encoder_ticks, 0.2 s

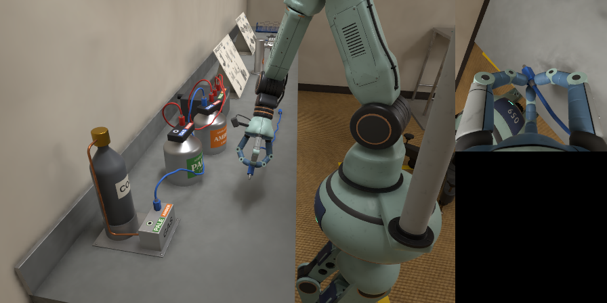R joints 26 18 139 55 46 9, 308 0 976, 10 57 -81, 13 -82 -56, 13, tips 0 -14 131, 13 7 132, -13 7 132. Torso joints 316. Base. Camera 228 778 1516, 16 -83 -53, -98 -20 1
2347,2257,3627,2673,2567,2152,13,0,-14,131,13,7,132,-13,7,132,316,0,0,2048

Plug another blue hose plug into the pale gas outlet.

2261,2240,3521,2554,2607,2288,0,0,-7,127,-2,1,120,2,1,121,316,0,0,2048
